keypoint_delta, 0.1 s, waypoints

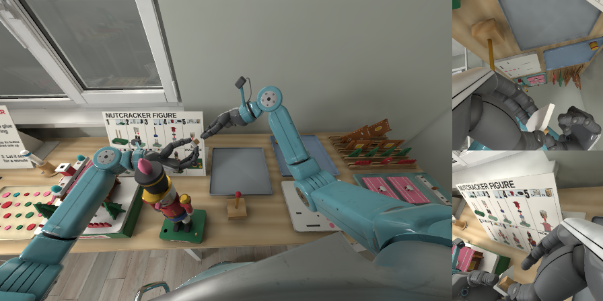R -68 327 360, -77 31 -56, -31 59 75, 13, tips 15 27 124, 15 67 126, 6 43 74. L -109 343 329, 80 -42 44, -56 -78 29, 18, tips 15 -31 124, 24 -63 125, 7 -63 124. Base. Head -16 48. Camera 624, 0 74 67, 100 0 0

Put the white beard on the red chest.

R513497498514510488505508497t500500500i500500500m500500500 L471481482509511495493488504t501489497i499506498m500505498 B500499500 E503498
